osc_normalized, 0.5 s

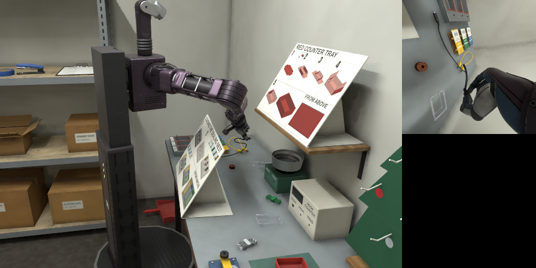R 457 -197 155, 55 -21 -81, 27 96 -7, 3, tips 16 28 91, 15 48 92, 5 38 52, -9 36 47, -18 35 42. Base. Camera -366 -1344 705, 42 83 -35, 89 -45 1

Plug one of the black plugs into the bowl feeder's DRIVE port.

[-0.008, -0.015, 0.000, 0.001, -0.001, 0.000, 0.99, 0.000, 0.000, 0.000, 0.000, 0.000, 0.000, 0.000, 0.000, 0.000, 0.000, 0.000, 0.000, 0.000, 0.000, 0.000, -0.222, -0.567, 0.244]
